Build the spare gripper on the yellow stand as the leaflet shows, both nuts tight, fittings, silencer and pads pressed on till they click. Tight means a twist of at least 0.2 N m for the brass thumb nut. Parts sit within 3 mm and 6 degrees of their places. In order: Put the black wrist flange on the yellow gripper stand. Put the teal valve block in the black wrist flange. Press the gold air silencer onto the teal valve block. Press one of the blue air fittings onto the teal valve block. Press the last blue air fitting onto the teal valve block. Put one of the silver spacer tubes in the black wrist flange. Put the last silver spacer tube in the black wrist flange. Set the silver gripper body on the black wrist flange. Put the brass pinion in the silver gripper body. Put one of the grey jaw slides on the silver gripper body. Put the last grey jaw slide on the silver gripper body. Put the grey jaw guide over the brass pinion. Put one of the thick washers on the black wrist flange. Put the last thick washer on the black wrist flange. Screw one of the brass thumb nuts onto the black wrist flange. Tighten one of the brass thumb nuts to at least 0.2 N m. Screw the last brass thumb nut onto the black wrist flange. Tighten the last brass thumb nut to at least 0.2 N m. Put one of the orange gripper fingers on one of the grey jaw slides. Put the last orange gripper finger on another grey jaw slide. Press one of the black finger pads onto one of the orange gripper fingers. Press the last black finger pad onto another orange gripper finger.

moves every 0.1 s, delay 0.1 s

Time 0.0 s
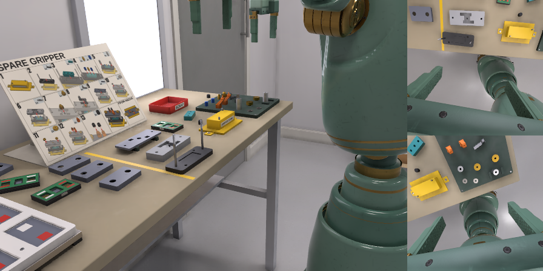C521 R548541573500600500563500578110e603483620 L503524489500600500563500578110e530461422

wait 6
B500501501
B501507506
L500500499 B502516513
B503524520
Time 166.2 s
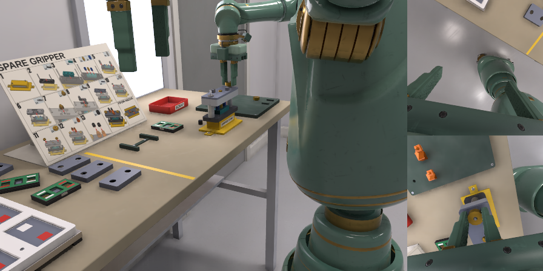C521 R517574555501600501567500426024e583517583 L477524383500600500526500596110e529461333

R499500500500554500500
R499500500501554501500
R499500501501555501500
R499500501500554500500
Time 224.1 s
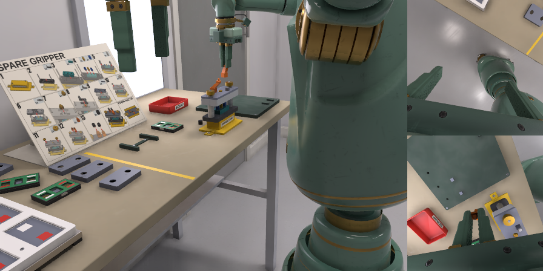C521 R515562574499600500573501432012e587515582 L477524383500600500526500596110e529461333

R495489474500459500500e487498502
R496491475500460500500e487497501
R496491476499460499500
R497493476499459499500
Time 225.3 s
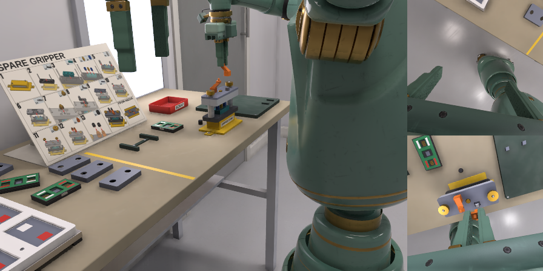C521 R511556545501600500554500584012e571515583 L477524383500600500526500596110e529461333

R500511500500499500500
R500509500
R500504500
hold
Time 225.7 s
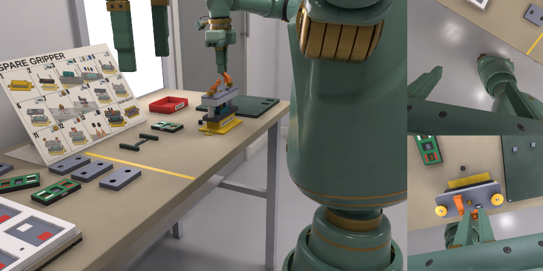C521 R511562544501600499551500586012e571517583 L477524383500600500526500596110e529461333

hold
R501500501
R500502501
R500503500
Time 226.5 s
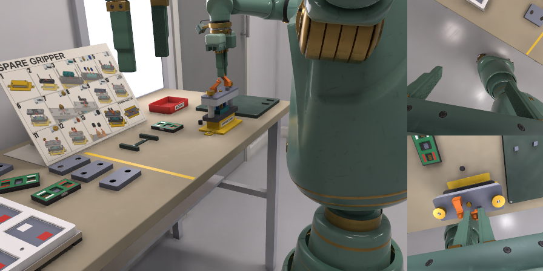C521 R511564544501600499551500586012e571518583 L477524383500600500526500596110e529461333

R500503500
R500504500
R500503500
R500504500
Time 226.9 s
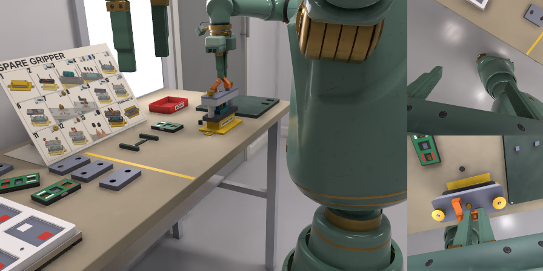C521 R511565544501600499551500586012e571518583 L477524383500600500526500596110e529461333

R500504500
R500503500
R500502500
R501501500
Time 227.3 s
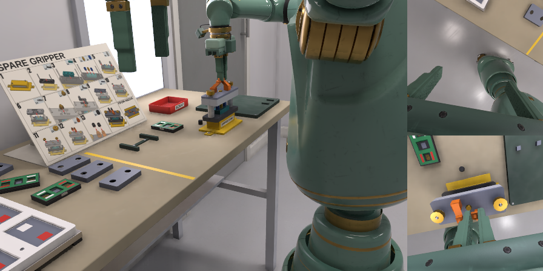C521 R511567544501600499551500586012e571518583 L477524383500600500526500596110e529461333

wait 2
R500500500
hold
R500500500500500500514
R500500499500500500505
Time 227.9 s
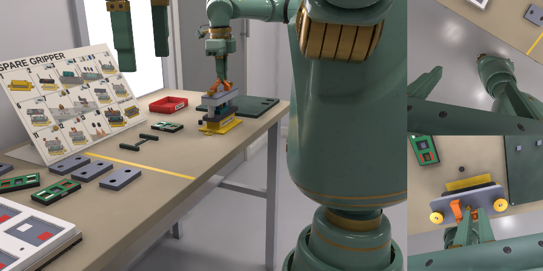C521 R511567544501600499551500586012e571519583 L477524383500600500526500596110e529461333

hold
hold
hold
hold
R501492500
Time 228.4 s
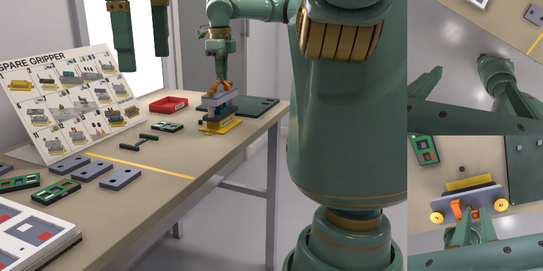C521 R511568544501600499551500586017e571519583 L477524383500600500526500596110e529461333

R500484499500503500500
R497480496500516500500
R493481493500530500500
R491485491500537500500
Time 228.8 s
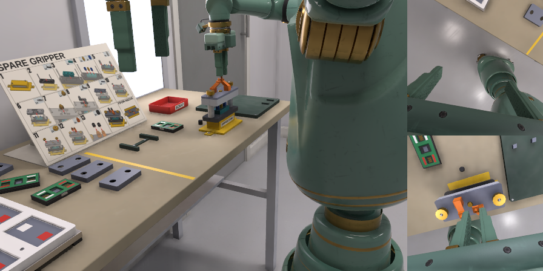C521 R510561543501600499565500576017e568517582 L477524383500600500526500596110e529461333

R490489490500539500500
R489491490500540500500
R488492490500540500500
R488493490500540500500
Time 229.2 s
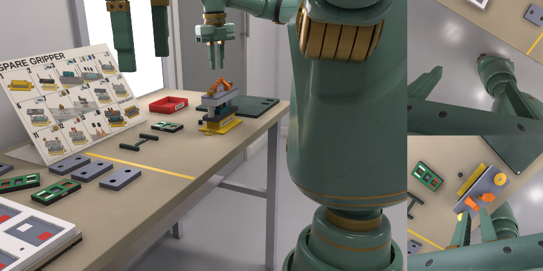C521 R505556539500600499597500526017e560518581 L477524383500600500526500596110e529461333

R488495491500540500500
R490497492500538500500
R492499494500534500500
R495502495500525500500
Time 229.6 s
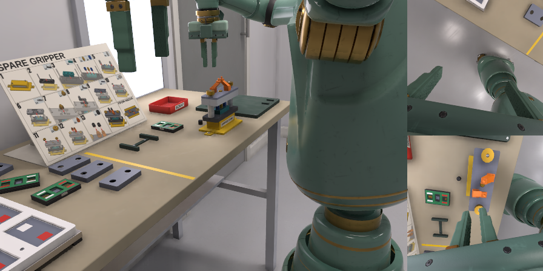C521 R501554535500600499596500474017e555520579 L477524383500600500526500596110e529461333

R497504496500516500500
R499503497500508501500
hold
hold
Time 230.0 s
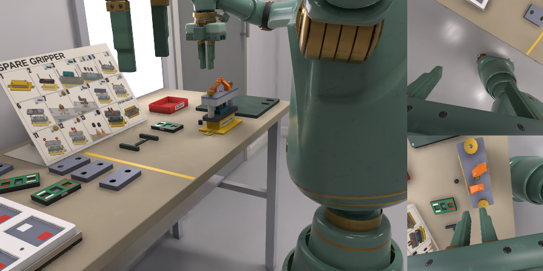C521 R499556533500600498586500448017e552522578 L477524383500600500526500596110e529461333

hold
B501496500
B502485500
B504471501
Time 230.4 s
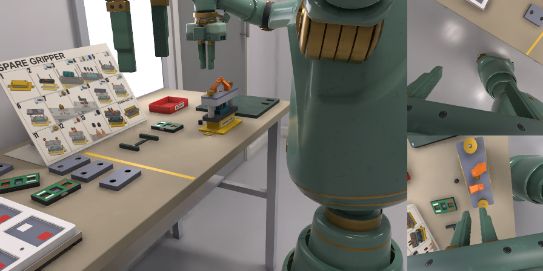C521 R499555534499600499586500448017e553522581 L477524384500600500526500596110e529461336

B506460501
B506455501
B506456502
B505464502
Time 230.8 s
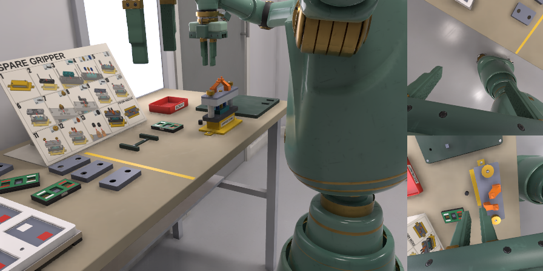C521 R501556553499600498586500449017e555522600 L480524402500600500526500597110e532461354

B503476501
hold
hold
hold
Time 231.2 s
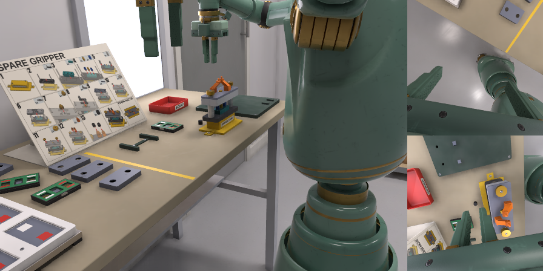C521 R502556561499600498586500449017e555522606 L481524410500600500526500597110e533461360

hold
hold
hold
hold
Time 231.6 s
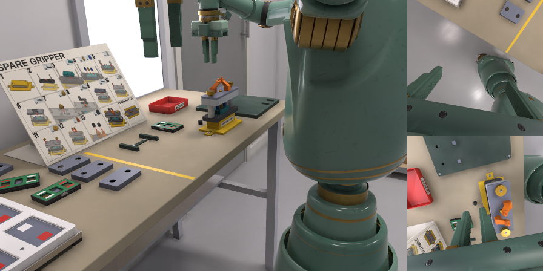C521 R502556560499600498586500449017e555522606 L481524410500600500526500597110e533461360

R501495503
R501493511
R501498526
R502507539
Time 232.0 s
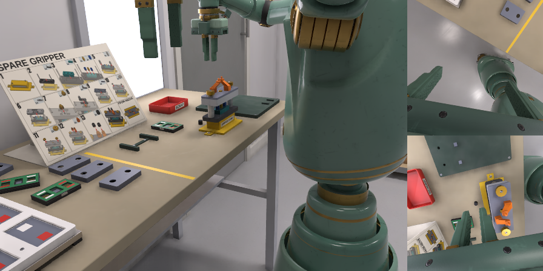C521 R502554564499600498586500449017e559521607 L481524410500600500526500597110e533461360

R502517545
R502524547501500500512
R500526548
R500527549
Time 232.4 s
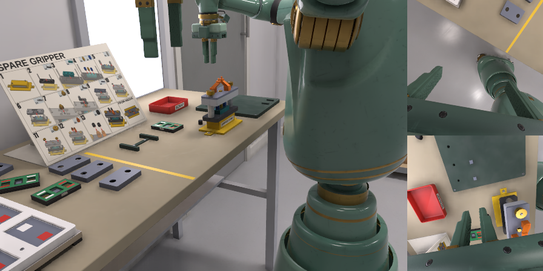C521 R502562584499600499586500449029e570521609 L481524410500600500526500597110e533461360

R501527550
R502526549
R502526547
R501527544
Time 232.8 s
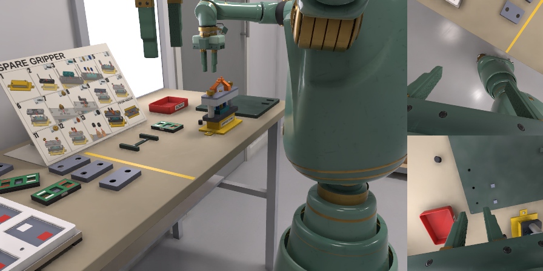C521 R502572603499600498586500449029e574522610 L481524410500600500526500597110e533461360

R499529544501500500500
R498531544
R499531542
R500529537
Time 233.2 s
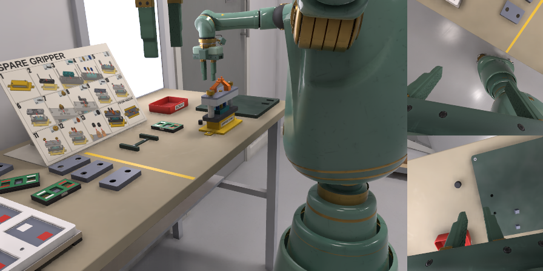C521 R501587625500600498586499449029e570527609 L481524410500600500526500597110e533461360

R501524523502501500500
R500518510
R499509503
hold
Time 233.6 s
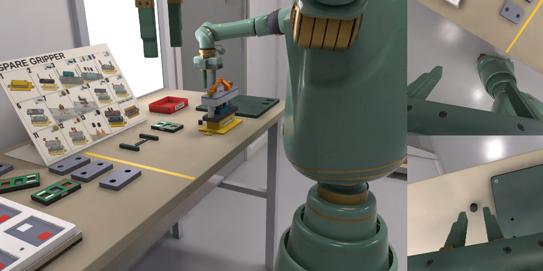C521 R501596634500600500586500448029e567530607 L481524410500600500526500597110e533461360

hold
hold
R499507499
R498513498
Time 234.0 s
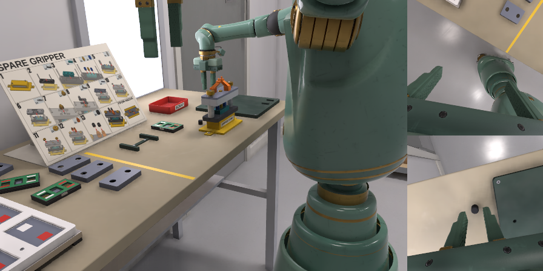C521 R500597634500600500586500448029e567530607 L481524410500600500526500597110e533461360

R498514497
R499512498
R500508499
R500505500
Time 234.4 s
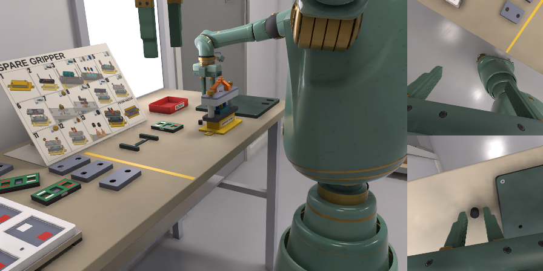C521 R500603633500600500586500448029e566533606 L481524410500600500526500597110e533461360

hold
R500501500
R500500500500499500480
hold
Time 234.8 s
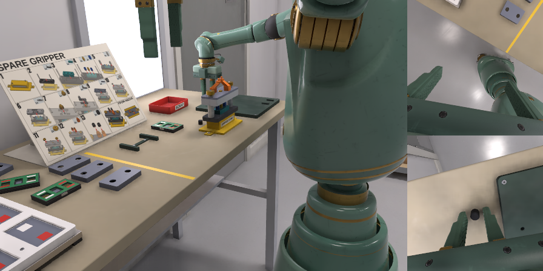C521 R500604633500600500586500449027e565533606 L481524410500600500526500597110e533461360

hold
hold
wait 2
R501491497
R501481493
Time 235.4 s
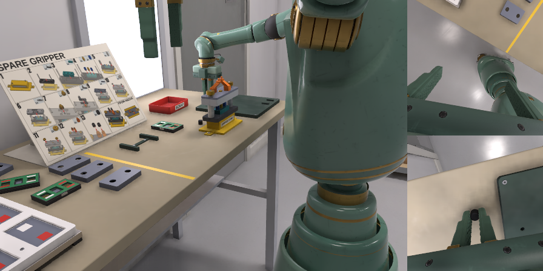C521 R500604633500600500586500449014e566533607 L481524410500600500526500597110e533461360

R502473482
R503469469
R504467460
R504466455
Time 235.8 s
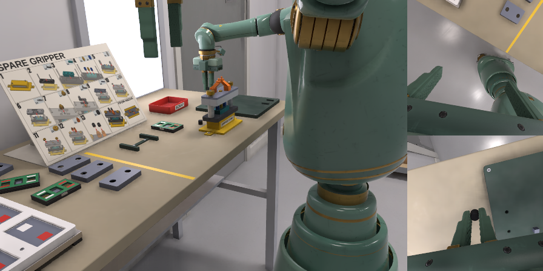C521 R501592623499600501586501449014e573527609 L481524410500600500526500597110e533461360

R504469454500501499500
R503471454
R503471454
R504471455
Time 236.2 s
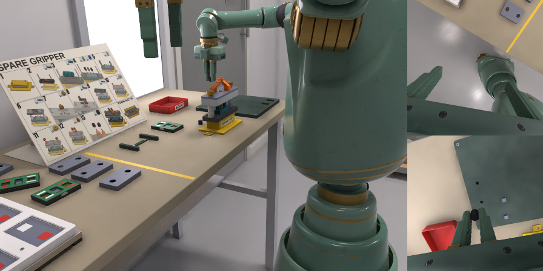C521 R503578603500600502586501448014e575523610 L481524410500600500526500597110e533461360

R504473455
R503475453
R502476452500500499500
R503476451
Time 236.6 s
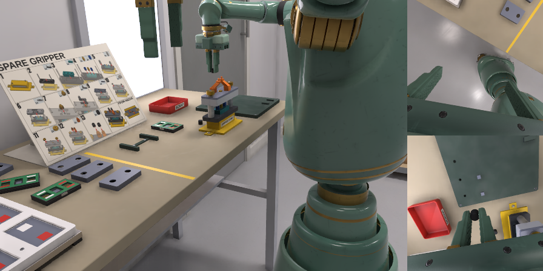C521 R505568586500600502586501448014e572522609 L481524410500600500526500597110e533461360

R504476450
R505476450
R505477450500500499500
R505479452
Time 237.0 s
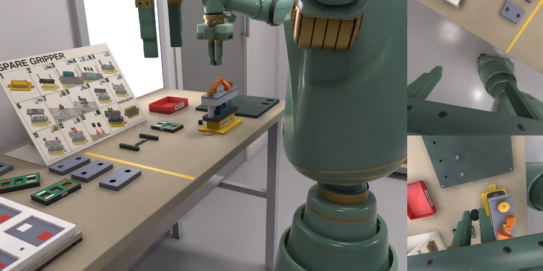C521 R507557564500600502586501448014e561521608 L481524410500600500526500597110e533461360

R504485459e467492489
R503492467e474491490
R502499479
R501506489
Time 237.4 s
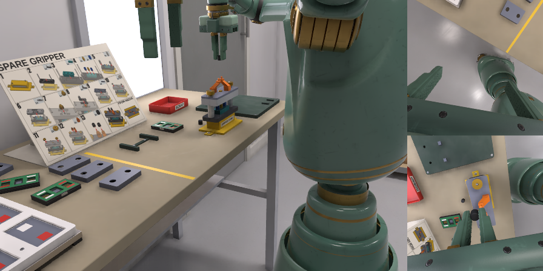C521 R510551546501600503586501448014e546518602 L481524410500600500526500597110e533461360

R501509495
R501509498
R501505499
R501502500
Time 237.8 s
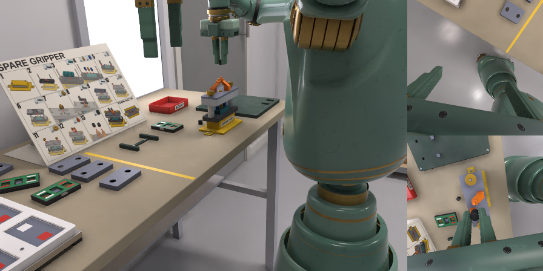C521 R510555544501600502586500448014e545520602 L481524410500600500526500597110e533461360

hold
hold
R500504501
R499508502
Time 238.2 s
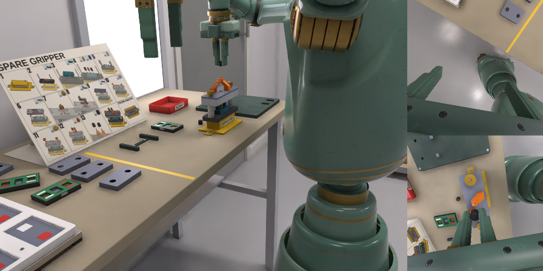C521 R510556544501600502586500448014e546521602 L481524410500600500526500597110e533461360

R500508501
R500507500
R500504500
hold
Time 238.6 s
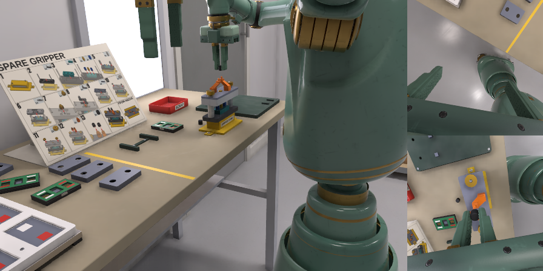C521 R510559544501600502586500448014e547522602 L481524410500600500526500597110e533461360

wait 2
R501501499501499499500
R501502499
R501503499500500500500
R501505500
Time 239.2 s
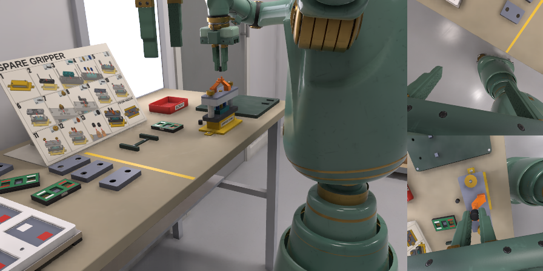C521 R510559544502600503586500449014e546522602 L481524410500600500526500597110e533461360

R500505501
R500504500
R500503500
R501502500
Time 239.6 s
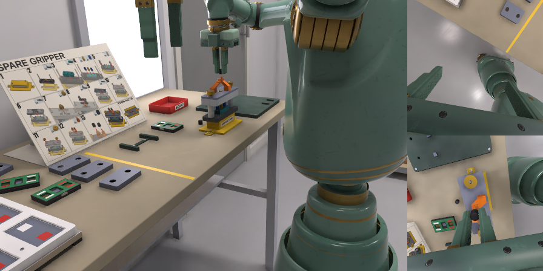C521 R510562544502600503586500449014e547523602 L481524410500600500526500597110e533461360

R501502500
R500502500
R500502500
R501502500
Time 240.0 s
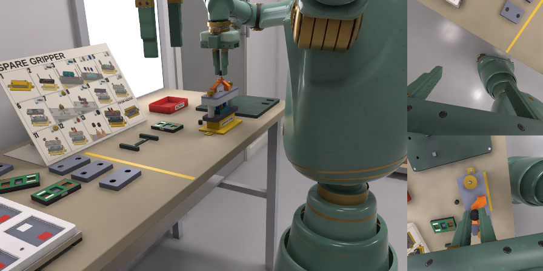C521 R510563544502600503586500449014e547524602 L481524410500600500526500597110e533461360

R501504499
R502505499
R501504499
R500504500
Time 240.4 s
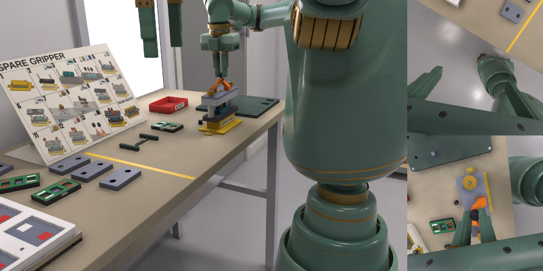C521 R510564544502600503586500449014e547525602 L481524410500600500526500597110e533461360

hold
hold
hold
hold
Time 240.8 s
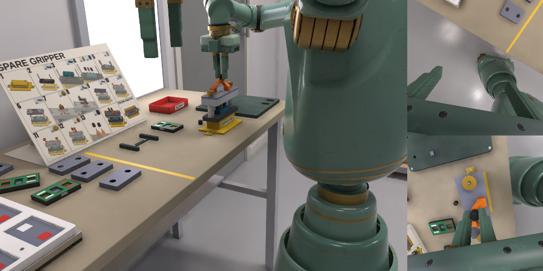C521 R510565544502600503586500449014e547526602 L481524410500600500526500597110e533461360

R501500500500500500514
R501500500500500500510
hold
hold
hold
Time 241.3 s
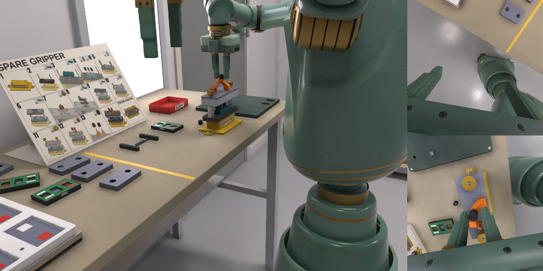C521 R510566544502600503586500449024e547526602 L481524410500600500526500597110e533461360

hold
R499491501
R497482502500504500500
R494478502501517499500
R491480503502530498500e489487496
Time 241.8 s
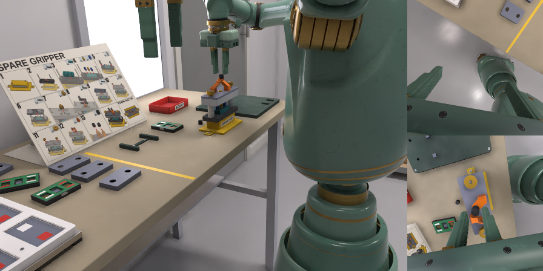C521 R509560544502600503583500444024e547523602 L481524410500600500526500597110e533461360

R488489504503537497500e491487498
R486500505502540497504e492495496
R484511506502541497500e493506496
R483520506501541497500e495512496
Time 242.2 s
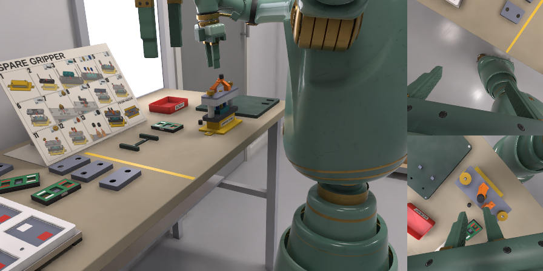C521 R503558546509600503538499408028e543519600 L481524410500600500526500597110e533461360

R481529506501540497500
R481537506500540497500
R484545505500537497500
R488550504499532498500
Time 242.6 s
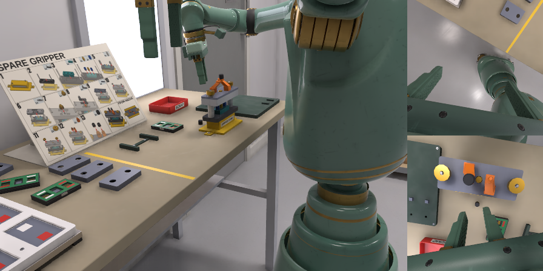C521 R494575549516599496472500404028e541532597 L481524410500600500526500597110e533461360

R492548501499523499500
R495543500500514500500
R497532500500507501500
R498521500500502501500
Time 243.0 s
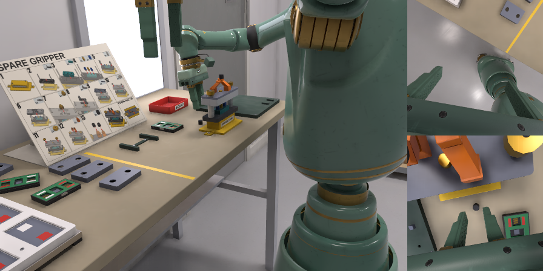C521 R492593549516598491448500414028e543543594 L481524410500600500526500597110e533461360

R499510500
hold
hold
hold
R501506501
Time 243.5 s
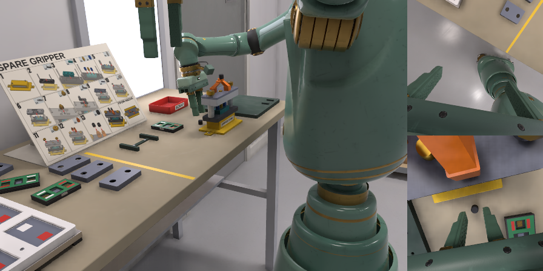C521 R491596549515598491448500414028e544545594 L481524410500600500526500597110e533461360

R501512501
R501514501
R501513500
R501510499
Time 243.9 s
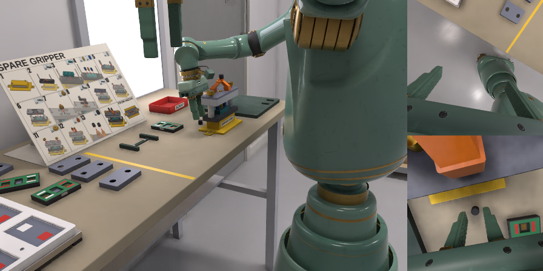C521 R492601550515598491448500414028e545547593 L481524410500600500526500597110e533461360

R501507499
R501504500
hold
hold
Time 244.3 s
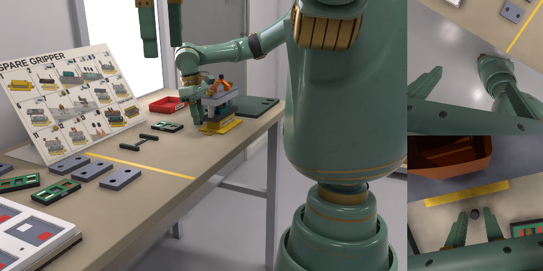C521 R492604549515598491449500414028e545548593 L481524410500600500526500597110e533461360

R500499500500500500480
hold
hold
hold
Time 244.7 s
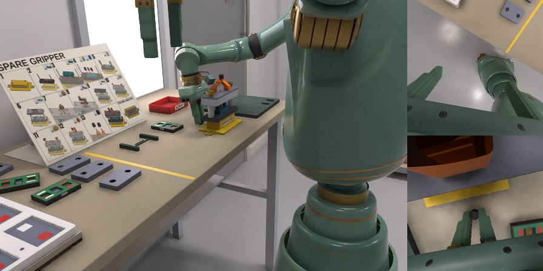C521 R492604550515598491449500414014e545548593 L481524410500600500526500597110e533461360

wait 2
R501491500
R502481499500499500500
R502468499500497500500
R502458498500494500500
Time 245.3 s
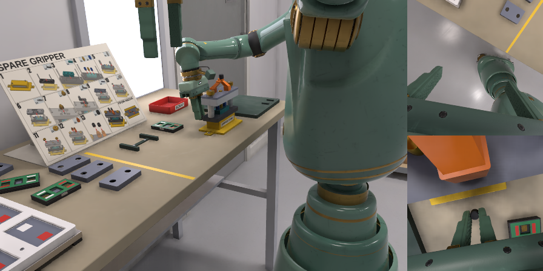C521 R492598549515598491450500414014e545546594 L481524410500600500526500597110e533461360

R504451495500487499500e490476505
R507449493500481499500
R510450491500474499500
R512453490500468499500
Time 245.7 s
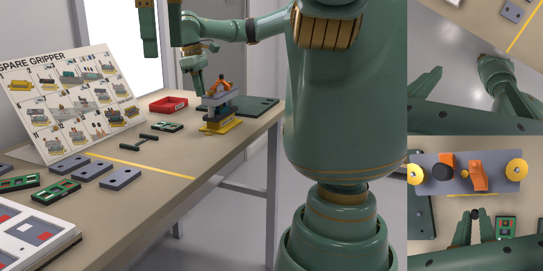C521 R495574547517599496476500403014e539531596 L481524410500600500526500597110e533461360

R513458489500464500500
R514463488500462500500
R515471488500461499500
R515478488500461499500
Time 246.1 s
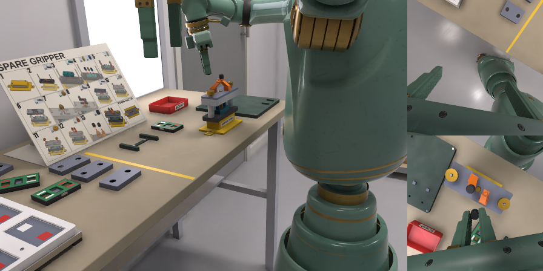C521 R500559542516599505525501403014e536520596 L481524410500600500526500597110e533461360

R514485488500461499500
R513491489500463499500
R510496492499468500500e497493497
R508500495499475500500
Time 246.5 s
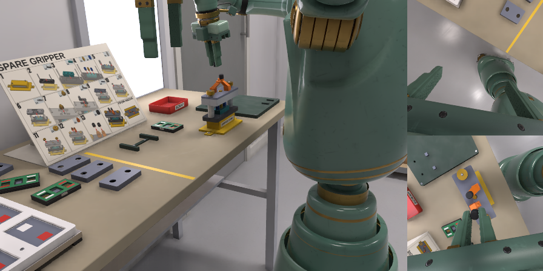C521 R507554537511598514578500437014e533510594 L481524410500600500526500597110e533461360

R505505498500485500500
R502508500500494500500
R501509501
R500508501
